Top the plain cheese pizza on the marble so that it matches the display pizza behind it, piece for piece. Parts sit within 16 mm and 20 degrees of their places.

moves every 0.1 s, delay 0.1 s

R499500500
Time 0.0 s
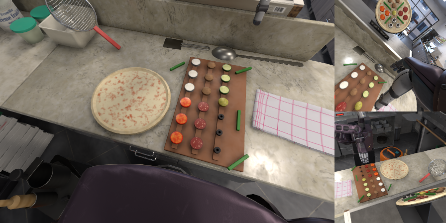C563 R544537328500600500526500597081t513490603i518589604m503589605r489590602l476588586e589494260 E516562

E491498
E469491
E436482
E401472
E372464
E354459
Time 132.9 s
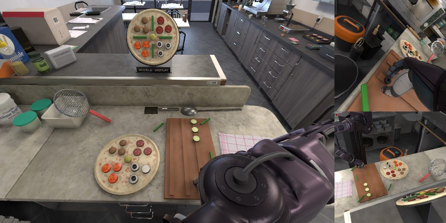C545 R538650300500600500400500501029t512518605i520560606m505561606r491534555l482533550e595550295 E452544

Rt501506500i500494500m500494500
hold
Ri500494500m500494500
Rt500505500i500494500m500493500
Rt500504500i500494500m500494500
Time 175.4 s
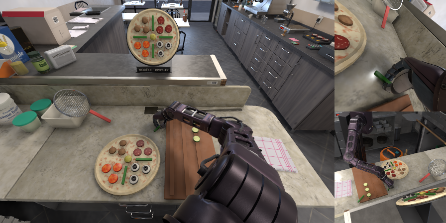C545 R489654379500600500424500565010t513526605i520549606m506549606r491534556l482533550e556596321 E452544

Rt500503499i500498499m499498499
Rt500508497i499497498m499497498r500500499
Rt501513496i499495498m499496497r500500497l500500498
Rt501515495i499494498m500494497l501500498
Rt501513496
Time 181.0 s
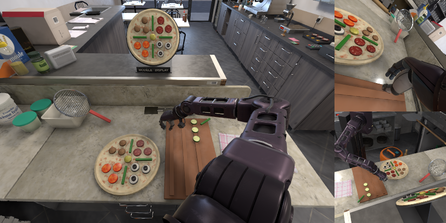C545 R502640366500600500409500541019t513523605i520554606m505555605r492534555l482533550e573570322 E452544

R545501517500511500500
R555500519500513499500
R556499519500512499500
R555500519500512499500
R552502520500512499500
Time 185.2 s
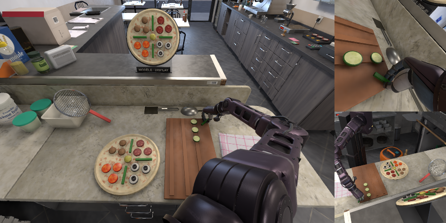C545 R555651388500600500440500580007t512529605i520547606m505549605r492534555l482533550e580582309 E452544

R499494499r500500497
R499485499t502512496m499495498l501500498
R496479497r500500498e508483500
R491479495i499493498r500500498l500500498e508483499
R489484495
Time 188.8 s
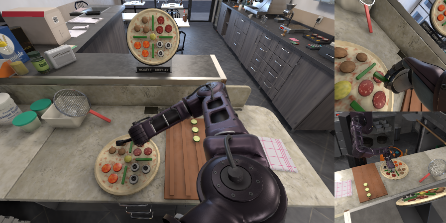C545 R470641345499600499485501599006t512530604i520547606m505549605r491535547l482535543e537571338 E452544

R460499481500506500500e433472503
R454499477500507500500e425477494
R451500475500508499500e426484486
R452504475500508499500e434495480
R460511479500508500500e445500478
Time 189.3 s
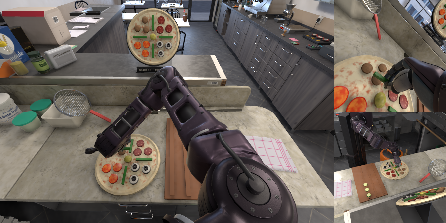C545 R449641336500600500497500600006t512530604i520547606m505549605r491535547l482535543e503559338 E452544

R472517484500508500500e455503478
R485519491e469502483
R495517496
R500514499
R501510498
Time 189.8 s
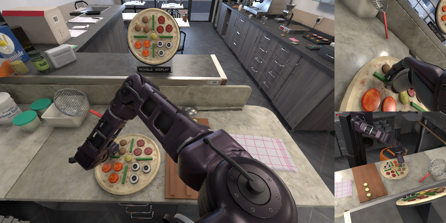C545 R439649331500600500506500600006t512530604i520547606m505549605r491535547l482535543e483559329 E452544

R500505498
Rt502511497i499492497r500501500
hold
hold
hold
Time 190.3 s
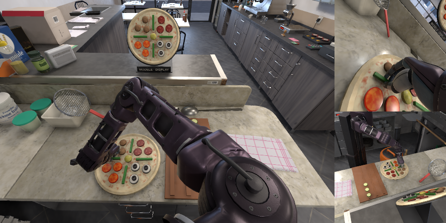C545 R438651330500600500506500600006t512530604i521547606m505549605r492536547l482535543e482562329 E452544

hold
R501499499
R502499499
hold
hold
hold
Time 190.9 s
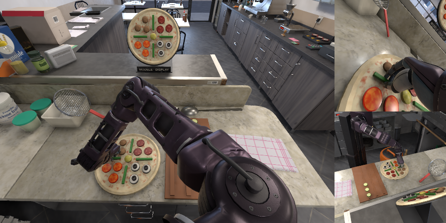C545 R439651331500600500506500600006t512530604i521547606m505549605r492536547l482535543e483562329 E452544

Rt501506498i499497498m500498499
Rt500500499i500499500m500499500
Rt500498500i500502500m500502500
Rt500496500i500504500m500504500
Rt500495500i500508500m500507500r500500501l500500501
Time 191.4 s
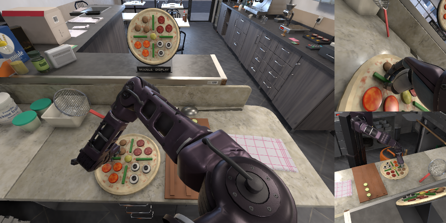C545 R439651331500600500506500600009t512527604i521548606m505550605r492536547l482535543e483562329 E452544

Rt501496500i500507500m500505500r500500503l500499503
Rt501498500m500502500r500499504
Ri499501500r500498506l501498504
R500493498l500500503
R500481498
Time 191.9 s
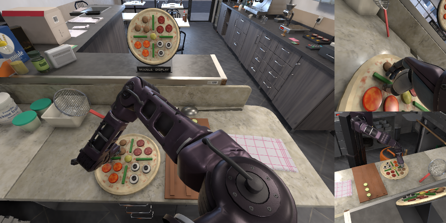C545 R439651331500600500506500600019t513524604i520555605m505555605r492535552l482533547e483562329 E452544

R507469500500498500500r500500502l500500501e512475509
R519462501500492500500l501499502
R534463504501488500500r500500501
R545472505501486500500e545471518
R553480506500486499500
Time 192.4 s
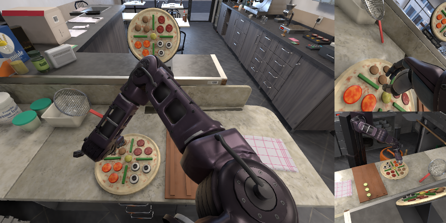C545 R448635332499600501494499600019t513524604i520555605m505555605r492534555l482533550e492550334 E452544

R554485505499487499500
R555487505499487499500
R555487505500486500500e586505505
R555487505500486500500e602519495
R555487506500486500500e612527480
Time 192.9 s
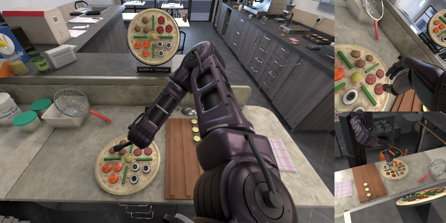C545 R476628335500600500470500595019t513524604i520555605m505555605r492534555l482533550e526544341 E452544

R555487506500486500500e610533461
R553487505501487500500e604538444
R549488504501487500500e585533435
R544490505501486499500e563518438
R536492505500486499500e543504449
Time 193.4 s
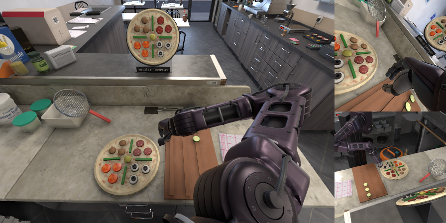C545 R501622339499600500448500585019t513524604i520555605m505555605r492534555l482533550e576560321 E452544

R526494504500486499500
R516496503500489500500
hold
hold
R498500500
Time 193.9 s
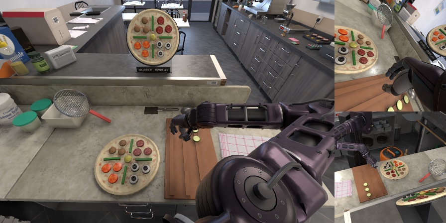C545 R512619340499600500434500575019t513524604i520555605m505555605r492534555l482533550e590560304 E452544

hold
hold
hold
R498500500
hold
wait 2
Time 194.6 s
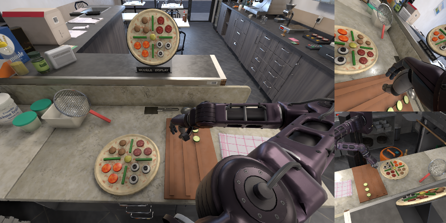C545 R511619340499600500434500575019t513524604i520555605m505555605r492534555l482533550e590560304 E452544

R498500499
hold
hold
hold
hold
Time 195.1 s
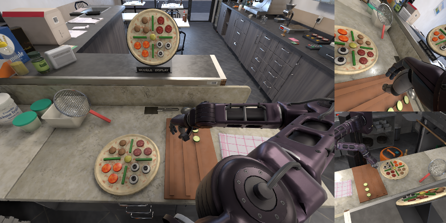C545 R511619340499600500434500575019t513524604i520555605m505555605r492534555l482533550e590560304 E452544

hold
hold
hold
hold
hold
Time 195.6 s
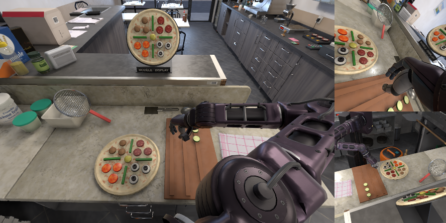C545 R511619340499600500434500575019t513524604i520555605m505555605r492534555l482533550e590560304 E452544

done
